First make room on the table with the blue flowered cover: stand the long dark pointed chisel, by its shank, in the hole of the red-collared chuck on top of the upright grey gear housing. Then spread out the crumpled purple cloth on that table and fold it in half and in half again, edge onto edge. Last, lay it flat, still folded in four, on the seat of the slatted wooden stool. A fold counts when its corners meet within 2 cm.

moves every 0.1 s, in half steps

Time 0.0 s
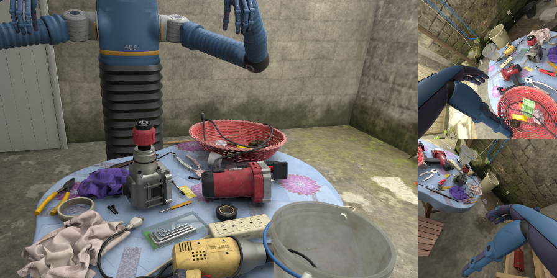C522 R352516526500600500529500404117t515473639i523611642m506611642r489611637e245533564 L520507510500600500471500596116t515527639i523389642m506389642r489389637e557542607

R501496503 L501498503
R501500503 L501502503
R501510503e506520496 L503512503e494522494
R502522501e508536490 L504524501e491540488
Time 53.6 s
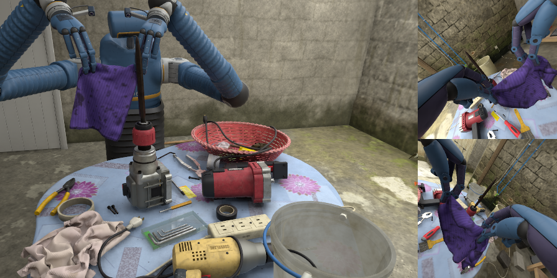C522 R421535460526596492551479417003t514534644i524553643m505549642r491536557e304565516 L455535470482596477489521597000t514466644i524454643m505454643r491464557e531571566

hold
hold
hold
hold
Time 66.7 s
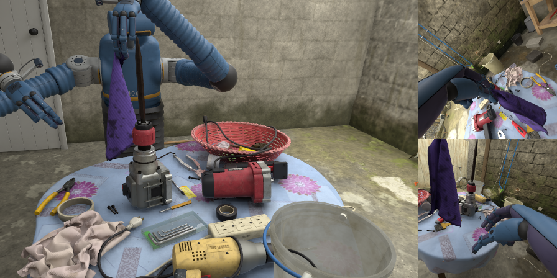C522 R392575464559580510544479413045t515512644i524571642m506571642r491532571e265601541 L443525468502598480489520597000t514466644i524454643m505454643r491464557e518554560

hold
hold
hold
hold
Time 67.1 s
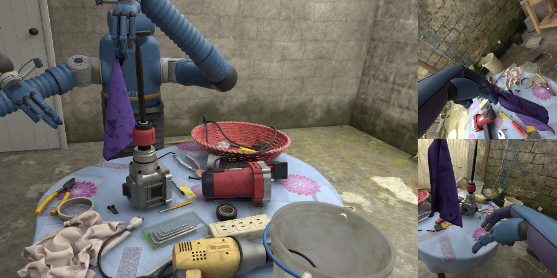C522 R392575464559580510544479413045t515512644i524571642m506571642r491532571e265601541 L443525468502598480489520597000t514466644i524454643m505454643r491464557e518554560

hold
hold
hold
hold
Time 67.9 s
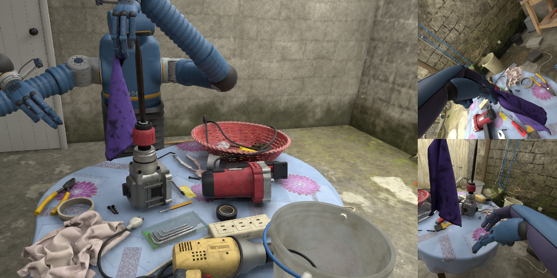C522 R392575464559580510544479413045t515512644i524571642m506571642r491532571e265601541 L443525468502598480489520597000t514466644i524454643m505454643r491464557e518554560

hold
hold
hold
hold
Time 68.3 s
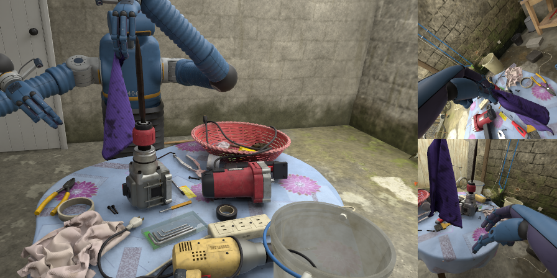C522 R392575464559580510544479413045t515512644i524571642m506571642r491532571e265601541 L443525468502598480489520597000t514466644i524454643m505454643r491464557e518554560

hold
hold
hold
hold
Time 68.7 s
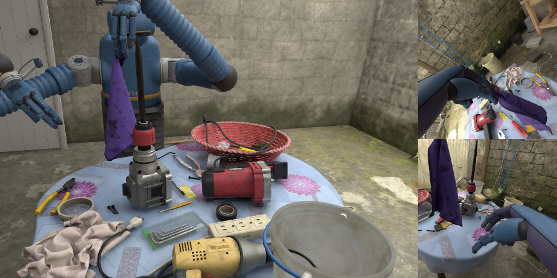C522 R392575464559580510544479413045t515512644i524571642m506571642r491532571e265601541 L443525468502598480489520597000t514466644i524454643m505454643r491464557e518554560

hold
hold
hold
hold
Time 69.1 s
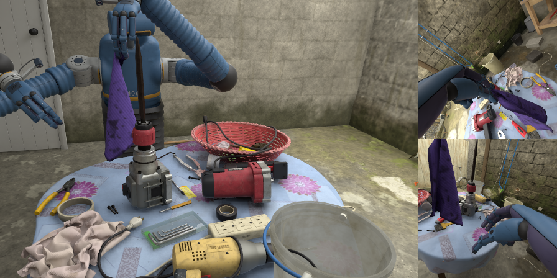C522 R392575464559580510544479413045t515512644i524571642m506571642r491532571e265601541 L443525468502598480489520597000t514466644i524454643m505454643r491464557e518554560

hold
hold
hold
hold
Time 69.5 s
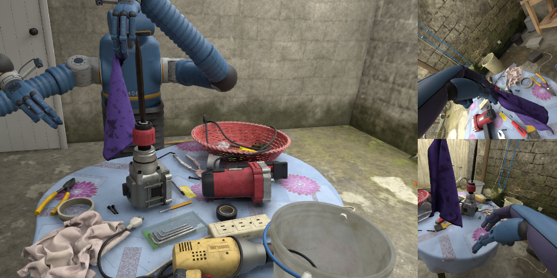C522 R392575464559580510544479413045t515512644i524571642m506571642r491532571e265601541 L443525468502598480489520597000t514466644i524454643m505454643r491464557e518554560

hold
hold
hold
hold
hold
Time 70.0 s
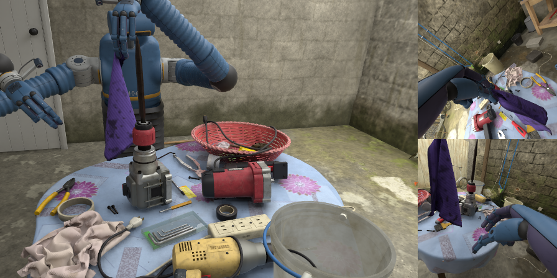C522 R392575464559580510544479413045t515512644i524571642m506571642r491532571e265601541 L443525468502598480489520597000t514466644i524454643m505454643r491464557e518554560

hold
hold
hold
hold
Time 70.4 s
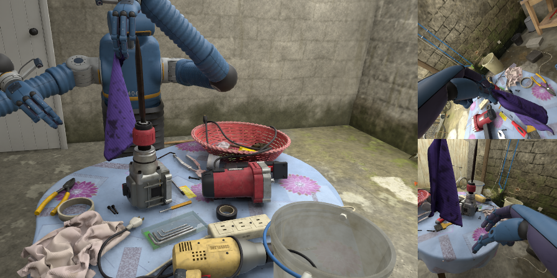C522 R392575464559580510544479413045t515512644i524571642m506571642r491532571e265601541 L443525468502598480489520597000t514466644i524454643m505454643r491464557e518554560

hold
hold
hold
hold
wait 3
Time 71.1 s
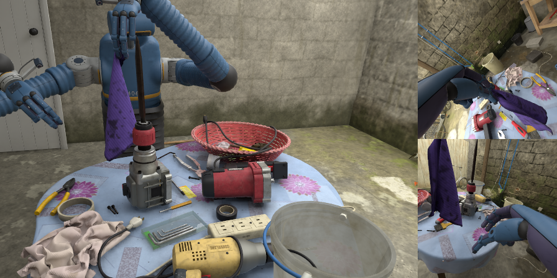C522 R392575464559580510544479413045t515512644i524571642m506571642r491532571e265601541 L443525468502598480489520597000t514466644i524454643m505454643r491464557e518554560

hold
hold
hold
hold
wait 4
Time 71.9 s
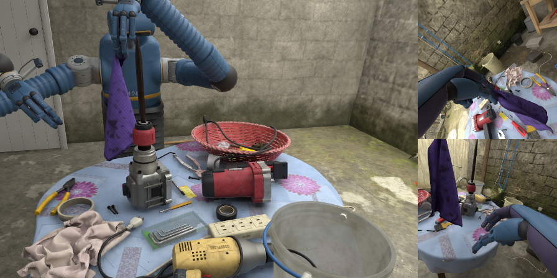C522 R392575464559580510544479413045t515512644i524571642m506571642r491532571e265601541 L443525468502598480489520597000t514466644i524454643m505454643r491464557e518554560

hold
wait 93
R506494502502502501500t500501500i500499500m500499500 L501496503500496500500e503490503
R509492503502504501500t500504500i500496500m500495500 L501496504500492500500e506476506
R513488505502506501500 L501494504498486499500e502470505
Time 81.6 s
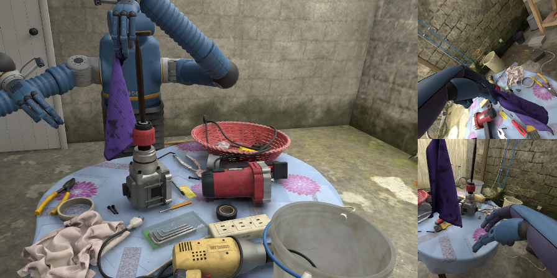C522 R393575464559580510542480412039t515515644i524568642m506568642r491532571e266600540 L443525468503598480485520597000t514465644i524454643m505454643r491464557e519551561

R518486504502508501500t500505501m500498500r500500499 L499496504500478500500e495476502
R525484503504510501500t500501500m500499500r500499500 L499498502500472500500e487468500
R530480505506512502500i500499500 L499494502500466500500e489450507
R534480506506514502500 L501496503500462500500e488434510
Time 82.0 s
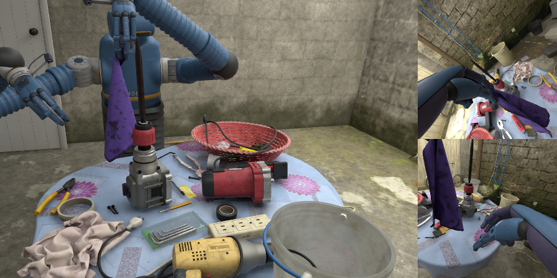C522 R398572464559581508535484408035t515517644i524567642m506566642r491531571e269599537 L443525468507598481464520591000t514465644i524454643m505454643r491464557e518542562

R532476505504514501500 L501494504500462500500e481426512
R532480505504514501500 L499498502500462500500e475430510
R533482503506516502500 L500498500500460500500e470428513
R535478504506516502500 L499494502500460500500e462428512
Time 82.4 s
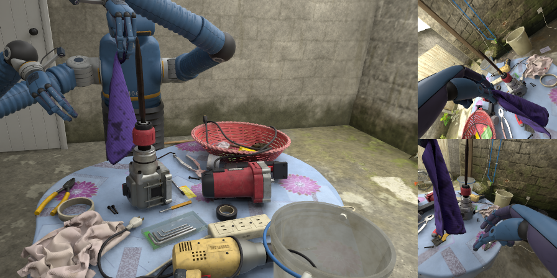C522 R405568464559581505525488404035t515517644i524566642m506566642r491531571e275596533 L443526468512598484439520576000t514465644i524454643m505454643r491464557e514525566

R534476506506514502500 L501492504500462500500e458434510
R531478507506514502500 L501494503500462500500e453444506
R531480507504514501500 L499494502498464499500e450450503
R526484505503510503500 L499496502498468499500e455464501
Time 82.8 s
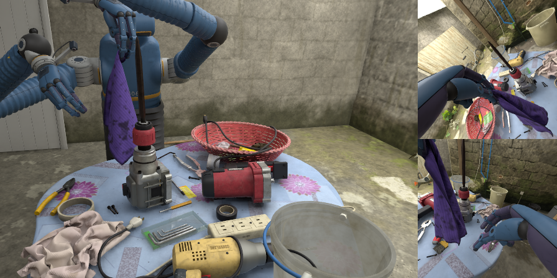C522 R411565465558581502515492401035t515517644i524566642m506566642r491531571e282593528 L443525468516598488420521557000t514465643i524454643m505454643r491464557e506511568

R522484504503508503500 L501496503500476500500e460470500
R516488502502506501500 L501496503500484500500e468476501
R512492502500504500500 L501496503500488500500
R507492505500502500500 Le482496496
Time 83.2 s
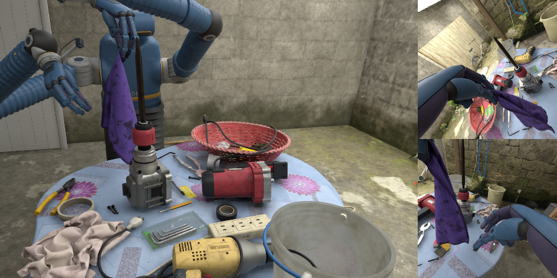C522 R414563465558582501511493401035t515517644i524566642m506566642r491531571e286591525 L443525468518598490414520547000t514465643i524454643m505454643r491464557e500505570

hold
hold
hold
hold
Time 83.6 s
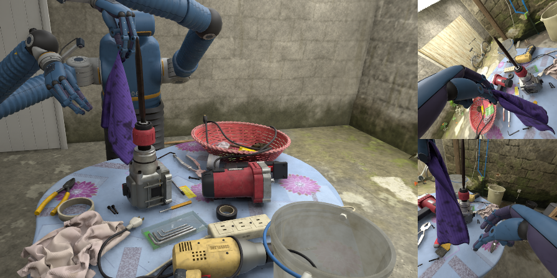C522 R414563465558582501511494401035t515517644i524566642m506566642r491531571e286591525 L443525468518598490414520547000t514465643i524454643m505454643r491464557e500504570

hold
hold
hold
hold
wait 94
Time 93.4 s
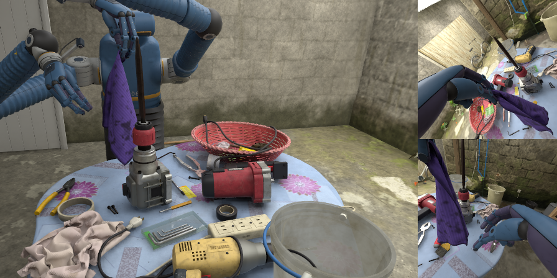C522 R414563465558582501511494401035t515517644i524566642m506566642r491531571e286591525 L443525468518598490414521547000t514465643i524454643m505454643r491464557e500504570

hold
hold
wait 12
R509502503500494500500
R520510503502486501500
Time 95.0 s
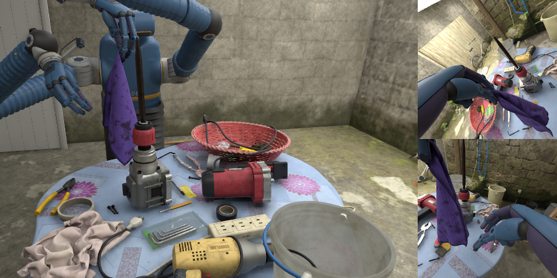C522 R415563465558582501512494401035t515517644i524566642m506566642r491531571e287592525 L443525468518598490414521547000t514465643i524454643m505454643r491464557e500504570

R533520503504476501500
R539524504504472501500t500502500i500499500m500498500
R538526507502478501500i499500500m500499500
R531526509502488501500t500509501i499497500m500496499r500501498
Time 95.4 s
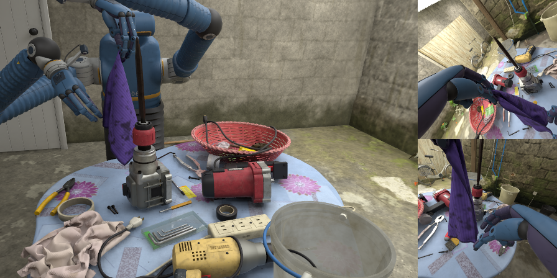C522 R421569466556582513528496404033t515518644i524566642m506565642r491531571e292595523 L443525468518598490414520547000t514465643i524454643m505454643r491464557e500505570

R526524510t500501500i500498500m500499500r500501500
R524522509t500504500m500498500r500500499e509514499
R521518507t500496499m500501500r500500501
R513512505m500501500
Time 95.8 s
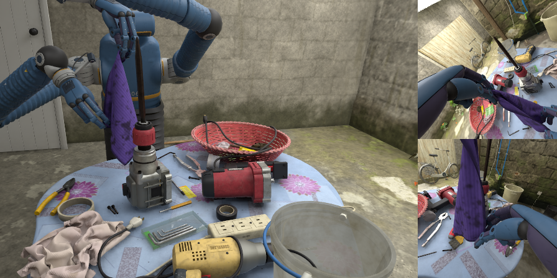C522 R427575467555582516532497405027t515522645i523564642m506563642r491531570e294597523 L443525468518598490414520547000t514465643i524454643m505454643r491464557e500505570

R507504505t500497500
hold
R501496503
hold
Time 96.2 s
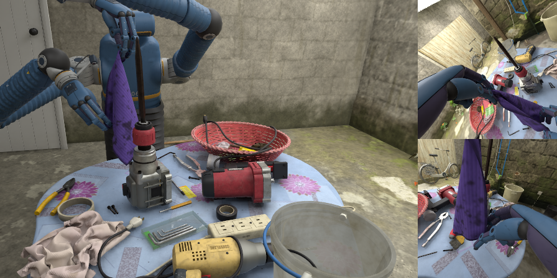C522 R428576468555582516532497405030t515519645i523564642m506564642r491532571e294598523 L443525468518598490414521547000t514465643i524454643m505454643r491464557e500504570

hold
hold
hold
hold
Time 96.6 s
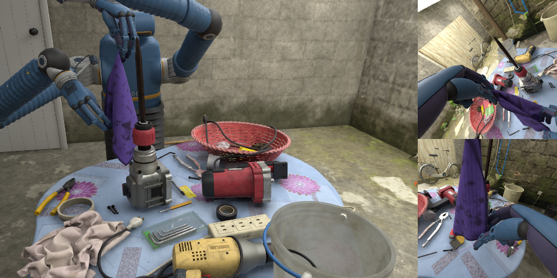C522 R428576468555582516532497405030t515519645i523564642m506564642r491532571e294598523 L443525468518598490414520547000t514465643i524454643m505454643r491464557e500505570

hold
hold
hold
hold
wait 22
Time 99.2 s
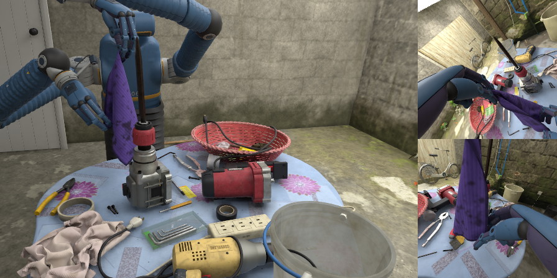C522 R428576468555582516532497405030t515519645i523564642m506564642r491532571e294598523 L443525468518598490414520547000t514465643i524454643m505454643r491464557e500505570

hold
hold
hold
hold
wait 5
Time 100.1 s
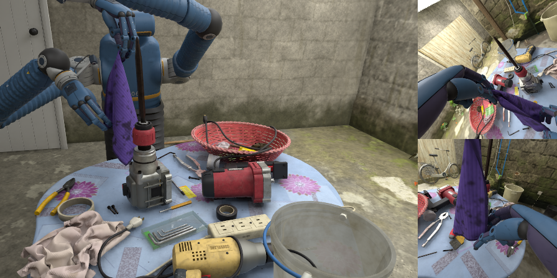C522 R428576468555582516532497405030t515519645i523564642m506564642r491532571e294598523 L443525468518598490414521547000t514465643i524454643m505454643r491464557e500505570

hold
hold
hold
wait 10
Rt500503500i500498501m500497501
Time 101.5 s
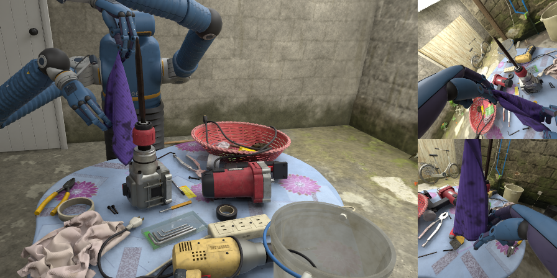C522 R428576468555582516532497405030t515519645i524564642m506564642r491532571e294598523 L443525468518598490414521547000t514465643i524454643m505454643r491464557e500505570

Rt500505500i500496501m500496501
Ri500495500m500495500
Rt500505500i500494500m500494500
Rt500504500i500494500m500494500
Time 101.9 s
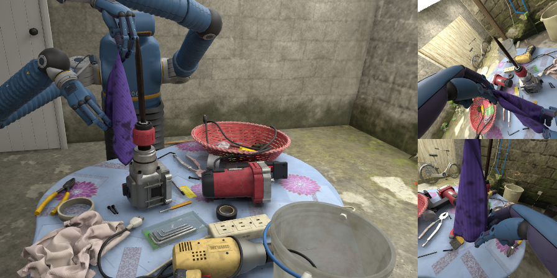C522 R428576468555582516532497405017t515525645i524557643m506557643r491532571e294598523 L443525468518598490414521547000t514465643i524454643m505454643r491464557e500505570

Rt500504500i500494500m500494500
Rt500504500i500494500m500494500
Ri500494500m500494500
Rt500503499i500494499m500494499
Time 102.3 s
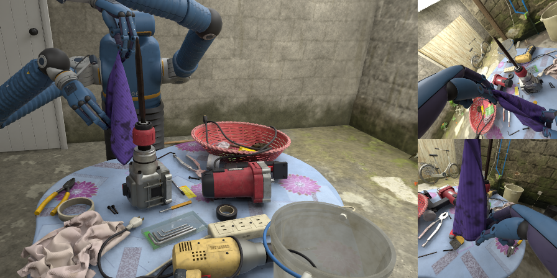C522 R428576468555582516532497405005t515529645i524549643m506549643r491532571e294598523 L443525468518598490414520547000t514465643i524454643m505454643r491464557e500505570

Rt500503499i500494499m500494499
Rt500504499i500495500m500495500
Rt500505499i500495500m500495500
Rt500504500i499497499m500498499
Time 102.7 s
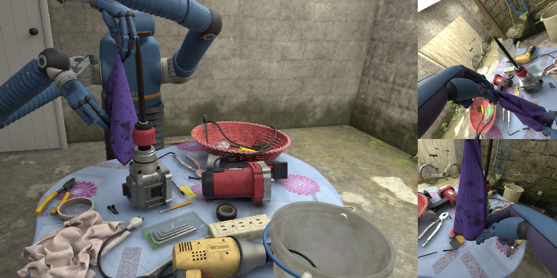C522 R428576468555582516532497405000t515531644i525545643m507545643r491532571e294598523 L443525468518598490414521547000t514465643i524454643m505454643r491464557e500505570

Rt500512499i497494496m499494496r500500497
Rt501521498i496490495m499490494r500500496
Rt501523498i496489495m499489494
Rt502523497r500501496
hold
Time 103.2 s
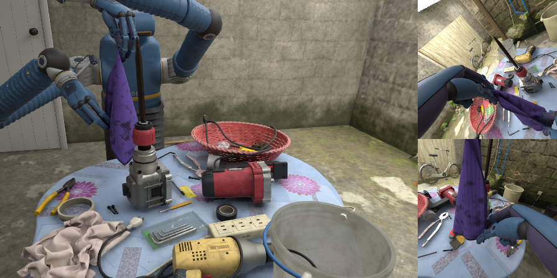C522 R428576468555582516532497405000t515533644i524546643m506545643r491532567e294598523 L443525468518598490414521547000t514465643i524454643m505454643r491464557e500505570

Rt502522497r500501496
Rr500501497
Rr500501497
Rr500501497
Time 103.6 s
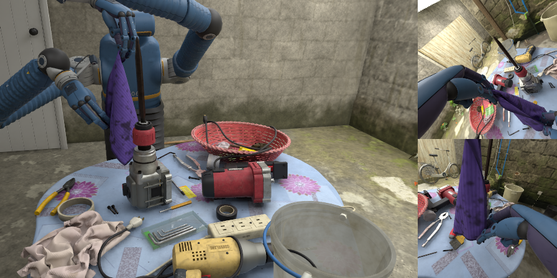C522 R428576468555582516532497405000t514533644i523545643m506545643r491534561e294598523 L443525468518598490414520547000t514465643i524454643m505454643r491464557e500505570

Rr500501497
Rr500501498
Rr500502499
hold
R499494502497500501500
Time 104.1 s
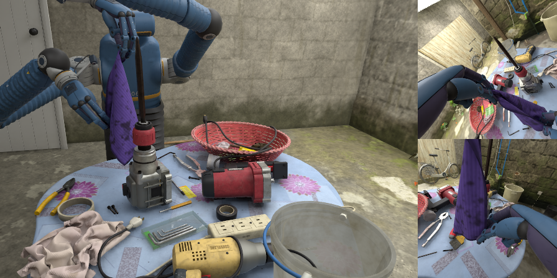C522 R428576468555582516532497405000t514533644i523545643m506545643r491536558e294598523 L443525468518598490414520547000t514465643i524454643m505454643r491464557e500505570

R496488499494498504500 L503500503498506499500e502498501
R489476494489496507500 L506506506497514497500e516492510
R481462487481492510500 L509512510497524497500e532490518
R473452480475490516500 L514522509495532496500e549504518
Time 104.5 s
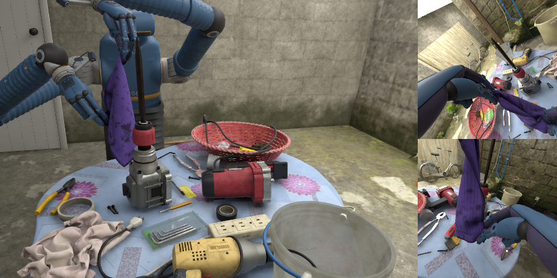C522 R426573466552585512534492406000t514533644i523545643m506545643r491536558e293594523 L443526468519597487418523553000t514465643i524454643m505454643r491464557e504502573

R471442475471488521500 L520526509493538495500e563516519
R472438473468486523500 L525532513493540495500
R479436471469486521500 L529532515495536496500
R485436471470488519500 L530532517495534496500
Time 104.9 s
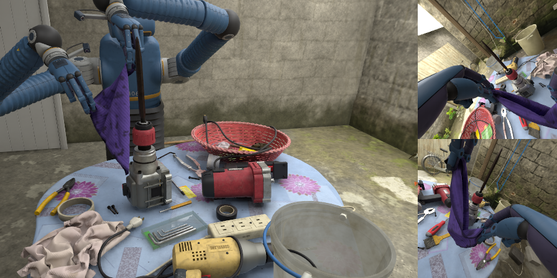C522 R418561458536593495546477414000t514533644i523545643m506545643r491536558e293584521 L448534470518596477439529573000t514465643i524454643m505454643r491464557e520505579

R493440472472490520500 L534536519495530496500
R499444474474490518500 L536536519495528496500e570552517
R502450477477490515500 L534532519497524497500
R500458481481492512500 L529526515498518499500
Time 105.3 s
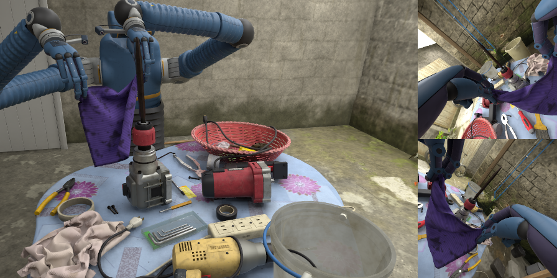C522 R417550451525595479556468424000t514533644i523545643m506545643r491536558e296576519 L455542473516594471456533584000t514465643i524454643m505454643r491464557e535514584

R500468487487494508500 L519514511498514499500
R499478496490496503500 L512508509498508499500
R500490500
hold
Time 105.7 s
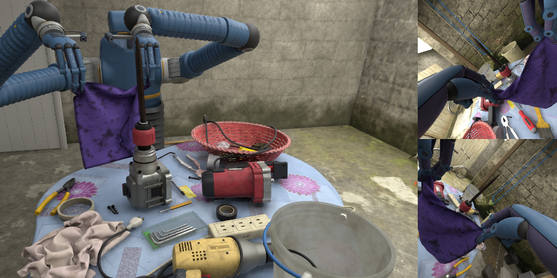C522 R416545449523594473560465428000t514533644i523546643m506545643r491536558e297574519 L458545474514594469462534586000t514465643i524454643m505454643r491464557e540517587

R502496501
hold
R503496503499500502500 L503496503
hold
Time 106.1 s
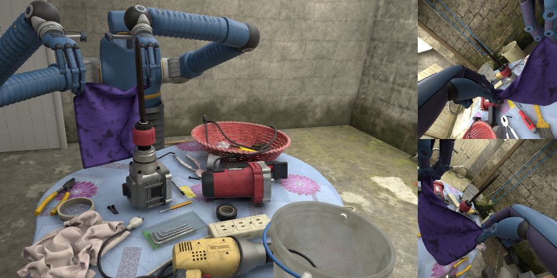C522 R417545449522594473560465428000t514533644i523546643m506545643r491536558e298574518 L458545474514594469462534586000t514465643i524454643m505454643r491464557e540517587

hold
L502496501
hold
hold
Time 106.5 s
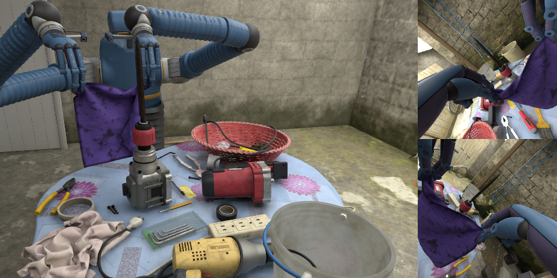C522 R417545449522594473560465428000t514533644i523546643m506545643r491536558e298574518 L458545474514594469462534586000t514465643i524454643m505454643r491464557e540517587

hold
hold
hold
L502496505500502500500
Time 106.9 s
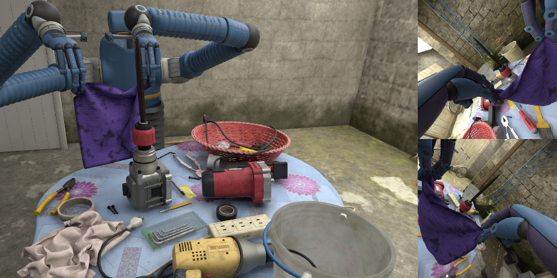C522 R416545449522594473560465428000t514533644i523546643m506545643r491536558e298574518 L458545474514594469462534586000t514465643i524454643m505454643r491464557e540517587

hold
R501494503 L501496503
hold
hold
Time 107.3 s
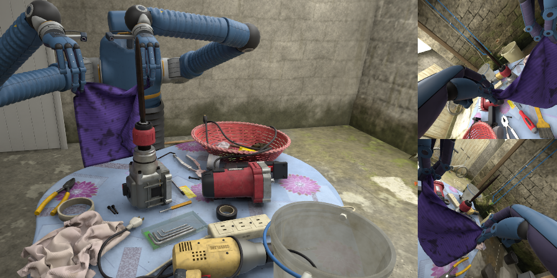C522 R416545449522594473560465428000t514533644i523546643m506545643r491536558e298574518 L458545474514594469463534586000t514465643i524454643m505454643r491464557e540517587

hold
hold
hold
hold
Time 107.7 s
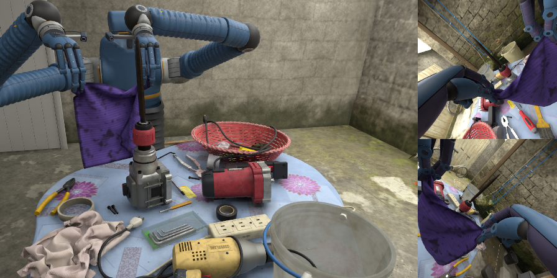C522 R416545449522594473560465428000t514533644i523546643m506545643r491536558e298574518 L458545474514594469463534586000t514465643i524454643m505454643r491464557e540517587

hold
hold
hold
hold
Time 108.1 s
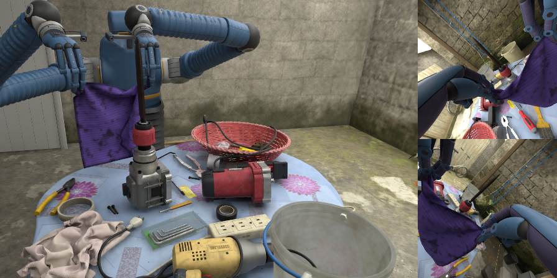C522 R416545449522594473560465428000t514533644i523546643m506545643r491536558e298574518 L458545474514594469463534586000t514465643i524454643m505454643r491464557e540517587

hold
hold
hold
hold
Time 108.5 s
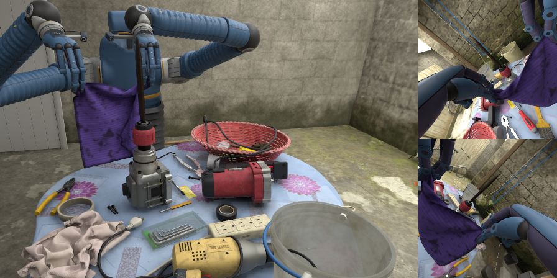C522 R416545449522594473560465428000t514533644i523546643m506545643r491536558e298574518 L458545474514594469463534586000t514465643i524454643m505454643r491464557e540517587

hold
hold
hold
hold
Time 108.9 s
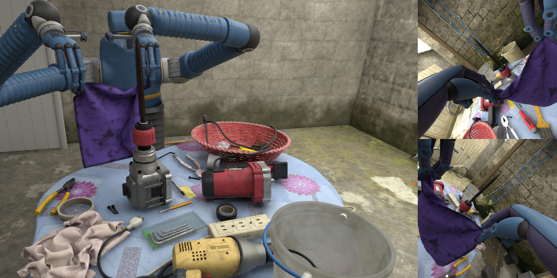C522 R416545449522594473560465428000t514533644i523546643m506545643r491536558e298574518 L458545474514594469463534586000t514465643i524454643m505454643r491464557e540517587

hold
hold
hold
hold
hold
